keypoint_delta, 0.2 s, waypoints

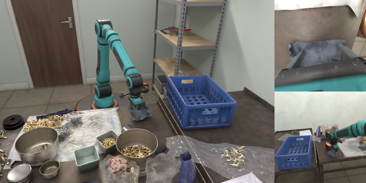R -10 738 1085, 0 100 0, -41 0 91, 110. Camera 1511, 0 47 88, 100 -1 0

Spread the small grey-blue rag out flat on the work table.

R500503500501502497498500506
